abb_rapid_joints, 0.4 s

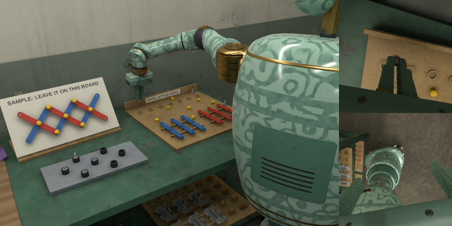R joints 137 51 -95 123 -97 121 -148, 344 -201 332, 0 0 -100, 0 -100 0, 110. L joints 102 39 105 76 -68 -80 -25, 223 758 76, 6 15 -99, 93 -37 0, 7. Torso joints 319. Base. Camera -804 -140 628, 74 53 -42, 57 -82 -3
T_ROB_R: MoveAbsJ [136.8,50.9,-94.9,123.1,-96.9,121.1,-148.1], vmax, fine, tool0;
T_ROB_R: g_MoveTo 110.0;
T_ROB_L: MoveAbsJ [101.9,38.9,104.7,75.9,-67.7,-79.9,-24.5], vmax, fine, tool0;
T_ROB_L: g_MoveTo 6.5;
Set_torso [319.1];
Set_base [0.0,0.0,0.0];

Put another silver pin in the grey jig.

T_ROB_L: MoveAbsJ [105.9,33.4,101.3,100.0,-61.8,-82.4,-42.9], vmax, fine, tool0;
T_ROB_L: g_MoveTo 4.7;
